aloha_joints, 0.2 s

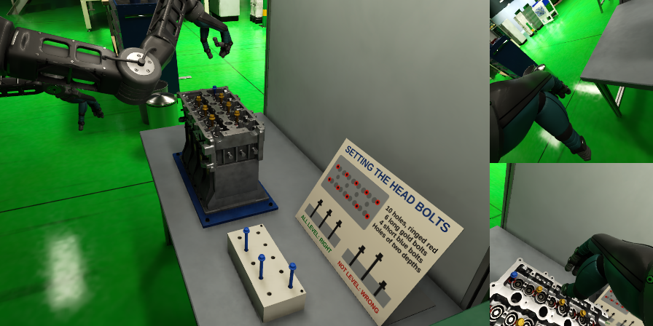R joints 52 49 -27 83 24 -93 55, 642 -511 453, 4 -4 -100, 64 -77 6, 23, tips 15 28 125, 24 66 126, 6 66 125, -10 40 66. L joints 40 12 -64 79 9 -70 62, 576 -4 163, 0 0 -100, -100 0 0, 96, tips 15 12 123, 21 -106 124, 4 -106 125, -13 -107 122. Torso joints 450. Camera -445 -968 782, 80 26 -54, 31 -95 0
[0.698, 0.215, -1.124, 1.387, 0.150, -1.218, 1.079, 1.00, 0.015, 0.012, 0.123, 0.021, -0.106, 0.124, 0.004, -0.106, 0.125, -0.013, -0.107, 0.122, 0.903, 0.849, -0.478, 1.445, 0.416, -1.630, 0.952, 0.24, 0.015, 0.028, 0.125, 0.024, 0.066, 0.126, 0.006, 0.066, 0.125, -0.010, 0.040, 0.066, 0.450]

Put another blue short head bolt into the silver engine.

[0.698, 0.215, -1.124, 1.387, 0.149, -1.219, 1.079, 1.00, 0.015, 0.012, 0.123, 0.021, -0.106, 0.124, 0.004, -0.106, 0.125, -0.013, -0.107, 0.122, 0.783, 0.979, -0.380, 1.584, 0.509, -1.658, 0.951, 0.25, 0.015, 0.028, 0.125, 0.024, 0.067, 0.126, 0.006, 0.067, 0.125, -0.010, 0.041, 0.066, 0.450]
